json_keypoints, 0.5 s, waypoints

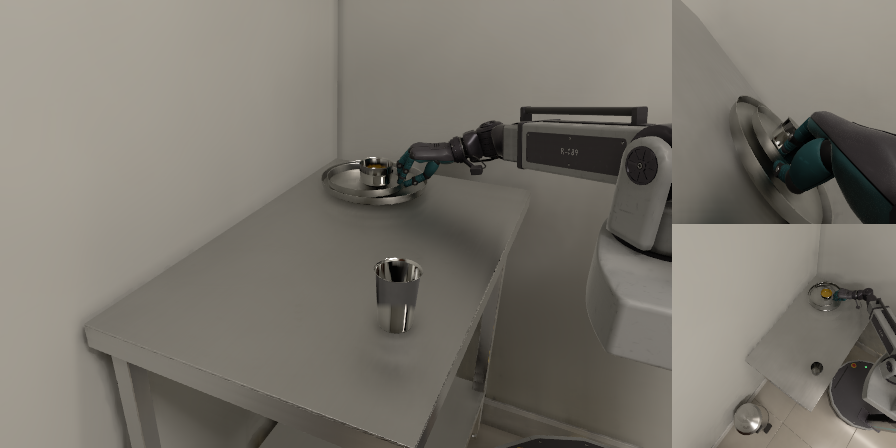R 587 -311 22, 52 4 -85, 78 38 50, 2, tips 15 42 120, 20 60 122, 5 58 122, -13 57 119, -27 55 107. Camera 180 906 519, 40 -81 -44, -90 -44 0
{"arm": {"points": [524.2, -316.5, 124.2, 578.4, -315.3, 16.6, 595.5, -307.0, 27.5], "thumb": [15.5, 42.0, 120.4], "index": [19.6, 60.3, 122.2], "middle": [4.9, 57.5, 122.5], "ring": [-12.5, 56.7, 119.3], "little": [-27.2, 55.0, 107.2]}}

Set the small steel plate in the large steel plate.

{"arm": {"points": [521.6, -316.8, 146.1, 567.8, -319.6, 33.6, 599.5, -304.3, 53.5], "thumb": [14.6, 30.3, 121.6], "index": [21.0, 66.3, 123.0], "middle": [3.9, 65.5, 122.6], "ring": [-12.5, 65.8, 119.3], "little": [-26.2, 64.8, 108.0]}}
